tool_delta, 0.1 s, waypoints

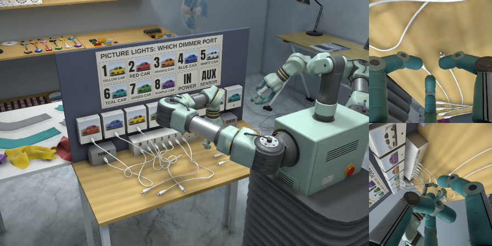R 323 694 1546, -69 72 5, 34 38 -86, 31, tips 0 28 103, 18 10 146, -18 10 147. L 120 847 1379, 0 100 -1, -49 1 87, 28, tips 0 22 133, 19 -11 132, -19 -11 132. Base. Camera 924, 0 47 88, 100 0 0

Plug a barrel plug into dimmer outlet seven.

R500501500501500500499t500500499i500500500m500499500 L463510557499500499501t500501500i500500500m500500500 B500499500
